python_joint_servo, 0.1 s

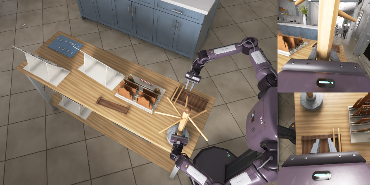R joints 97 72 -116 93 -54 24 38, 487 -332 1047, 10 46 -88, 97 -23 -1, 27. L joints 45 35 -84 70 -9 54 41, 491 -19 1013, 1 -100 -1, -100 -1 0, 38. Torso joints 898. Base. Camera 598 615 2375, 16 -52 -84, -96 -26 -2
right.servo_j([1.692, 1.258, -2.032, 1.619, -0.934, 0.421, 0.659])
right.gripper.move(0.027)
left.servo_j([0.780, 0.610, -1.463, 1.226, -0.151, 0.937, 0.717])
left.gripper.move(0.038)
torso.move(0.898)
base.move(0.000, 0.000, 0.000)

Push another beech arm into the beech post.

right.servo_j([1.584, 1.172, -2.053, 1.446, -0.827, 0.479, 0.609])
left.servo_j([0.686, 0.666, -1.407, 1.343, -0.025, 0.786, 0.758])
left.gripper.move(0.028)
torso.move(0.900)
